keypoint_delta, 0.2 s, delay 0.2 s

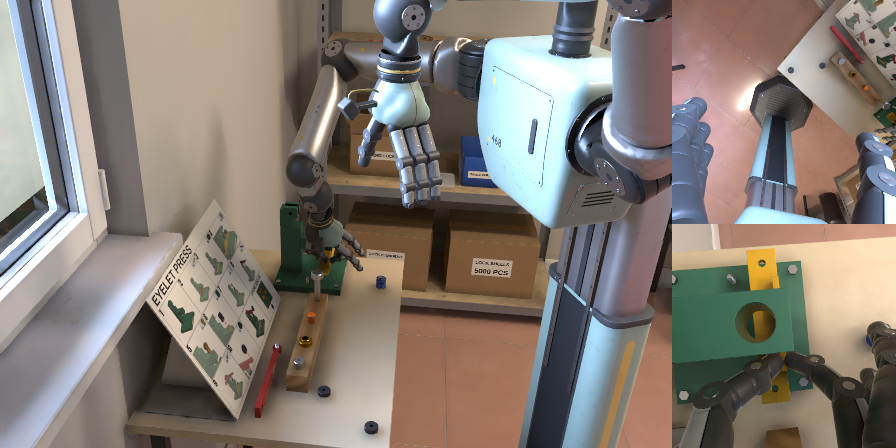R -5 866 1460, 13 92 37, 99 -7 -15, 0, tips 0 -10 144, 23 79 145, 0 7 146, -23 79 145. L 89 401 921, -1 100 0, -50 0 86, 126, tips 0 76 145, 23 -74 147, 0 -74 147, -23 -74 147. Base. Camera 944, 1 47 88, 100 -1 0

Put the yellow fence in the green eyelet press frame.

R462507504499501500499501500t500522487i500500500m500466477r500500500 L500500500 B500500500
